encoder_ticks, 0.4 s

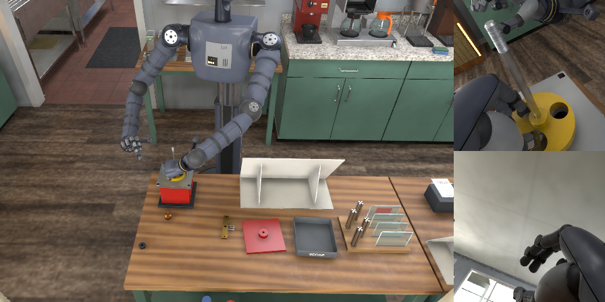R joints 17 37 -39 66 21 65 25, 575 -221 1032, 77 64 -5, 4 4 100, 26, tips 15 26 124, 24 68 125, 7 67 125, -10 40 66, -21 40 59. L joints 60 -1 -68 35 100 -67 -56, 557 -74 935, -32 -10 -94, -14 99 -6, 2, tips 16 -35 123, 16 -60 125, 7 -44 63, -10 -43 56, -22 -42 51. Torso joints 842. Base. Camera 1554 405 2000, -74 -18 -65, -25 97 1
2241,2467,1600,2797,2286,2785,2338,26,15,26,124,24,68,125,7,67,125,-10,40,66,-21,40,59,2733,2042,1275,2450,3190,1281,1409,2,16,-35,123,16,-60,125,7,-44,63,-10,-43,56,-22,-42,51,842,0,0,2048

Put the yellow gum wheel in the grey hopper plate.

2242,2467,1600,2796,2286,2785,2338,27,16,26,124,24,68,125,7,67,125,-10,41,65,-21,40,59,2731,2040,1274,2445,3189,1281,1407,12,16,-26,124,15,-69,125,7,-45,65,-10,-43,57,-22,-41,53,842,0,0,2048
